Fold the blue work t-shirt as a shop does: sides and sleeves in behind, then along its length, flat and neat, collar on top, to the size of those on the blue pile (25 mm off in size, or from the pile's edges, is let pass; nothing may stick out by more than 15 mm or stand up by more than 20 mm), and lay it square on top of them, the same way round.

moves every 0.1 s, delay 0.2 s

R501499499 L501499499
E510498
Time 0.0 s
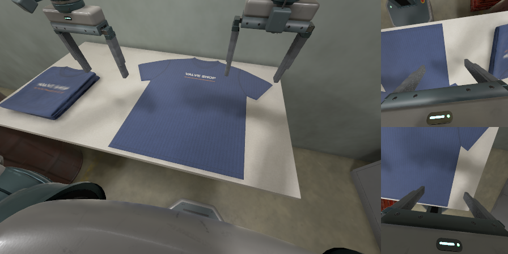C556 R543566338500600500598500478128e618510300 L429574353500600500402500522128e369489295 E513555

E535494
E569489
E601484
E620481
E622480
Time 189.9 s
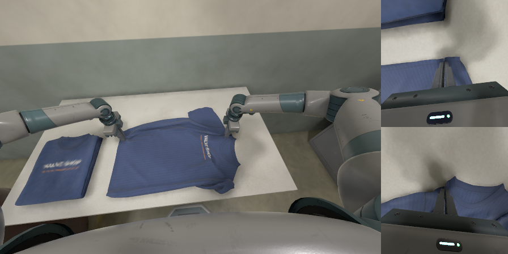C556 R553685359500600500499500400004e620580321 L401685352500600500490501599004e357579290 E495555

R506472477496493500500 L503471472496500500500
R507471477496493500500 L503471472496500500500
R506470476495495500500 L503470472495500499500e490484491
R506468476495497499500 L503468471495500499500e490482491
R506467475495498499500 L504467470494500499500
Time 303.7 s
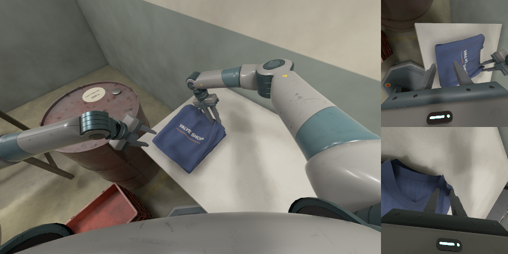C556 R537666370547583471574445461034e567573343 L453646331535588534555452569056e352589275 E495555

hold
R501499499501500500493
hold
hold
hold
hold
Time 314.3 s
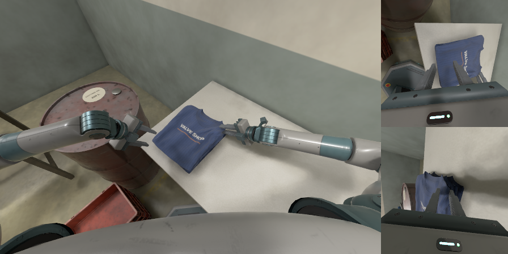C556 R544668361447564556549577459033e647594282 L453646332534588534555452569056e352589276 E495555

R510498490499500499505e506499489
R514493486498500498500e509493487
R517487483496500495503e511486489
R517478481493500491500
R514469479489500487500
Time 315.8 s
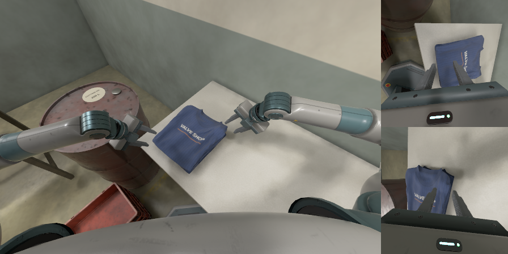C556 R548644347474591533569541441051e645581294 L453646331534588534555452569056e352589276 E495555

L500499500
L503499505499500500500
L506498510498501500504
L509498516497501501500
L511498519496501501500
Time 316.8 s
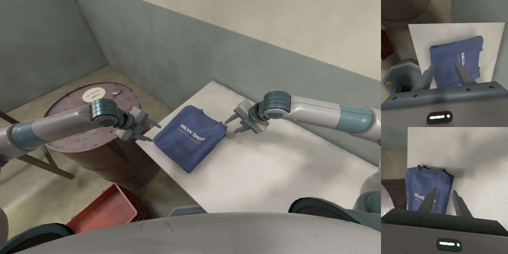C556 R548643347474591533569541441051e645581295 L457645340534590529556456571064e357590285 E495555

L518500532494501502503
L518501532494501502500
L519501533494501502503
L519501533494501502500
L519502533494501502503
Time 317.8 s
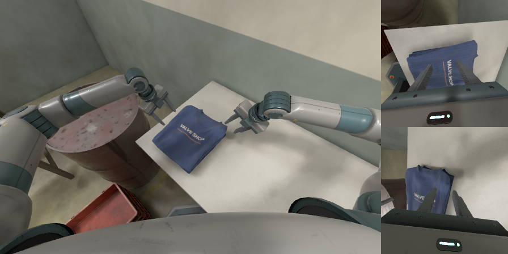C556 R548643347474591533569541441051e645581295 L472647365530595512559472576079e381588310 E495555

L518507528495501502505
L516509526495500501500
L515510524496500501500
L513512522497500501500
L512513520
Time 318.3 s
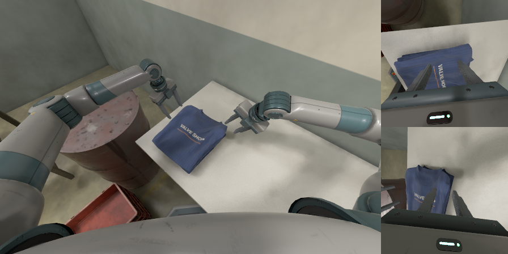C556 R548643347474591533569541441051e645581295 L479650377527596503561480577084e396587319 E495555

L510514516
L508514513
hold
L502505503
hold
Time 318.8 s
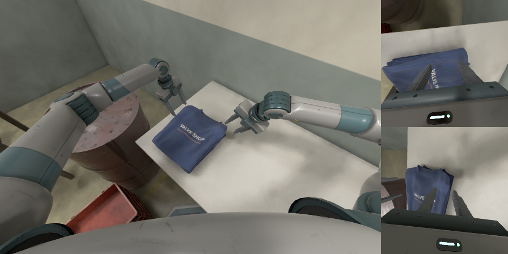C556 R548643347474591533569541441051e644581295 L484655385527596500561483577084e407588323 E495555

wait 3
L499499499
L498499499
L497499500
hold
L498499499
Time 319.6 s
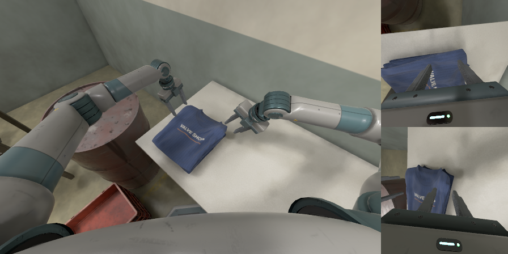C556 R548643347474591533569541441051e645581295 L484657386527596500561483577084e409589323 E495555

hold
hold
L500508498498501503500
L501518497497501505500
L502526497497501507500
L502527497498501508500
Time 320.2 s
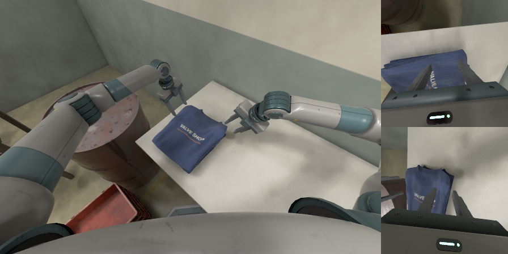C556 R548643347474591533569541441051e645581295 L484657387526597500561484577084e409589323 E495555

L501525497498501508500
L500522497498501508500e524501505
L500519497
L500516498
L500512498
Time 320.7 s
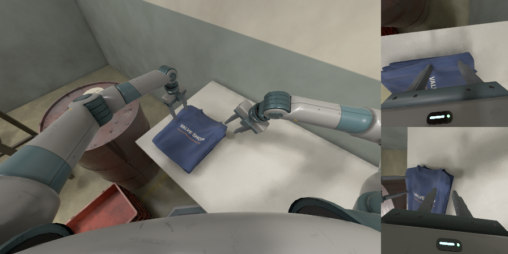C556 R548643347474591533569541441051e644581295 L485668386516599495564493577084e418591325 E495555

L499509498
hold
hold
hold
L499498499
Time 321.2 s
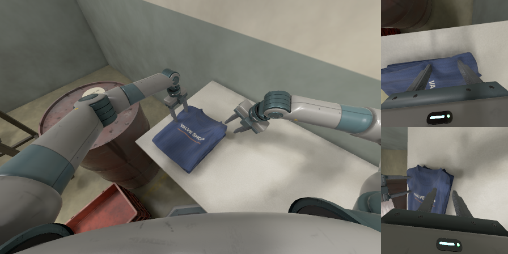C556 R548643347474591533569541441051e644581295 L485672386514599495564495577084e421591325 E495555

L499493499
L499484499501500498500
L498476500502500495500
L497468500503499493500
L496466501503499491500
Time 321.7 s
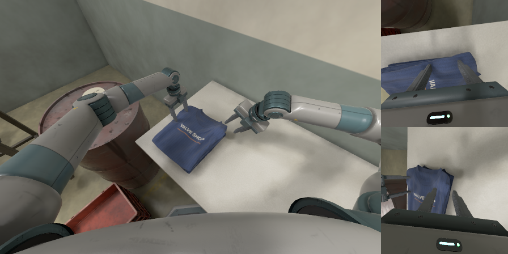C556 R548643347474591533569541441051e644581295 L485669386514599495564495577084e420591325 E495555

L497468501503498491500
L497474501503499492500
L498482500502499494500
hold
hold
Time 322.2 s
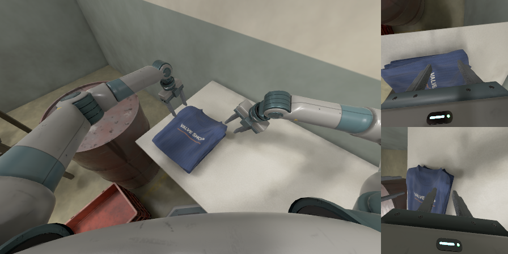C556 R548643347474591533569541441051e645581295 L484658387525597500562485577084e411588324 E495555

L499498499
hold
hold
R498500501500494497500
R496501503500488495497
R495502504500484494500
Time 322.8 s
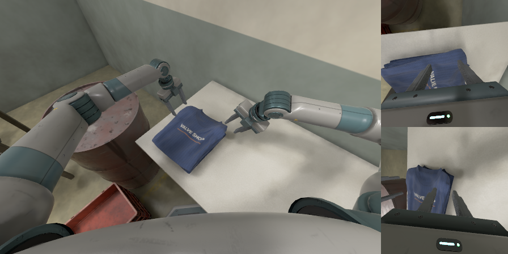C556 R548643347474591533570541441051e645581295 L484657387527596500561483577084e408588323 E495555

R494503505501482493500
R494503505501482493500
R495504505501481493500
R495504504500481493500
R495504504501481493496
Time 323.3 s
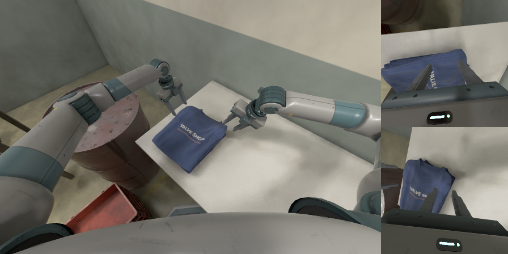C556 R546644349475593528584535458048e642581298 L484657387527596500561483577084e408588323 E495555

R495504505501481493500e489496515
R495505505501482493500
R496505505501482493500
R495505504500482493497
R496505504500481493500
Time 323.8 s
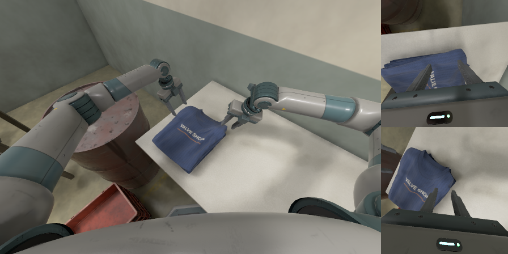C556 R545647351478595523595527481044e639580303 L484657387527596500561483577084e408588323 E495555

R496505504501481493500
R496506503501481493500
R497506503501481493500
R497506503501481493500
R497506504501482493496
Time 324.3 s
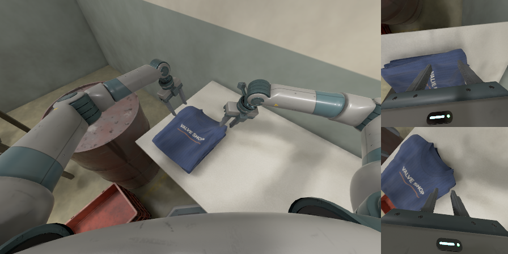C556 R543649353481597518598518507041e635579308 L484657386527596500561483577084e409588323 E495555

R497506503501482493500
R497506503501482493497
R497506503500481493500
R497507502500481493500
R498508502500481493500
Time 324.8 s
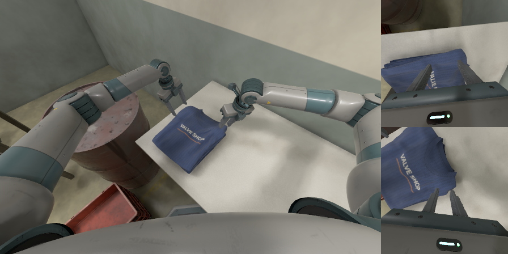C556 R543652355486598515595508531036e631579312 L484657386527596500561483577084e409588323 E495555

R498508502501482493500
R498508501501485494497
R498509501501488495497
R498515500499487496500
R498521500498485496500
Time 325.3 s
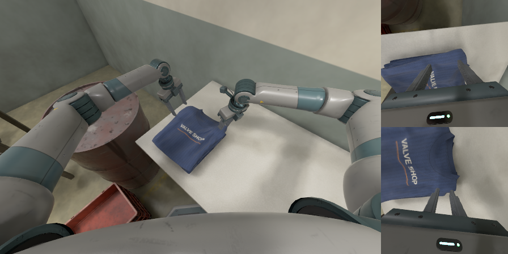C556 R542656356492599513585500553033e627579316 L484657386527596500561483577084e409588323 E495555

R498526500497487497500
R497526501
R497524501
R497521500
R498517500
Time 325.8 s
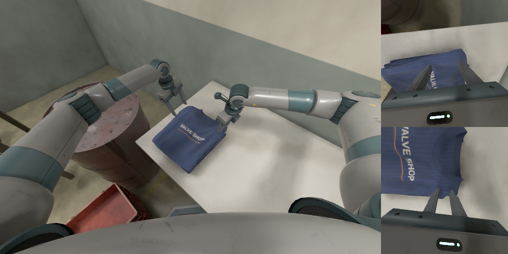C556 R541665356494599509575499566033e623582318 L484657386527596500561483577084e409588323 E495555

R498513500
R498509500
R499506500
R499504499
hold
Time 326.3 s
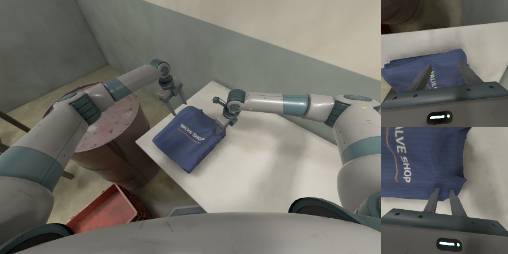C556 R541671357494599509575499566033e621585318 L484657386527596500561483577084e409588323 E495555

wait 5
R499501499
R499502499
R498503500
R498503500
hold
